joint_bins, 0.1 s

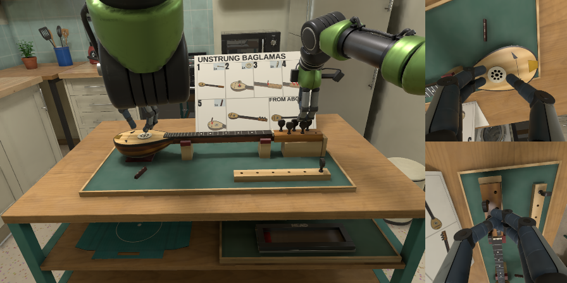R joints -20 16 82 -15 -60 -157, 609 -51 1011, 1 0 -100, -100 -1 -1, 0, tips 0 1 141, 12 0 144, -12 0 144. L joints 14 20 76 -33 -74 -122, 598 411 1005, 0 0 -100, 35 94 0, 34, tips 0 26 145, 12 -25 146, -12 -25 147. Torso joints 829. Base. Camera -102 162 1289, 90 6 -44, 4 -100 -5

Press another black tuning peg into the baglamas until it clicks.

128 127 130 128 127 128 0 128 128 128 128 128 128 128 128 128 128 128 129 128 128 128 68 128 128 128 128 128 128 128 128 128 128 128 128 128
